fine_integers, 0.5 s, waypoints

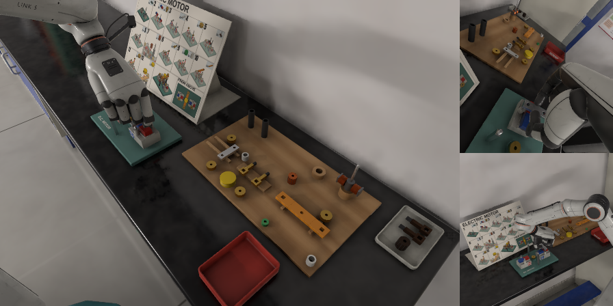R 614 -17 78, 2 -3 -100, -40 -92 2, 3, tips 24 48 155, 26 81 157, 9 64 89, -14 61 79, -31 59 72. Base. Camera 185 -518 606, 60 33 -73, 47 -88 -1
61377,-1692,7807,30504,-6378,374,336,2415,4805,15462,2564,8134,15654,903,6407,8901,-1398,6147,7934,-3100,5938,7200,0,0,0

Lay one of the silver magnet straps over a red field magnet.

61370,-1661,6606,30503,-6389,371,0,2663,6355,14712,2810,6743,14908,907,6342,8877,-1425,6117,7941,-3039,5937,7203,25,73,1
